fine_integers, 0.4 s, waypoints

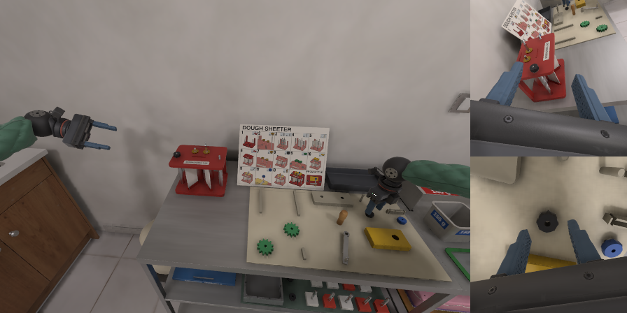R 562 -681 916, 0 0 -100, 17 -98 0, 50. L 854 299 1198, -11 -94 -31, -79 27 -55, 65. Base. Camera 148 -20 1569, 79 -16 -59, -20 -98 0
56227,-68093,91576,31279,2740,-71,4962,85381,29854,119834,8746,-19589,13390,6531,0,0,0

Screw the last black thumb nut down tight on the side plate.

56399,-67825,91580,31279,2737,-73,4962,85410,29857,119814,8736,-19571,13409,6531,1,-1,1
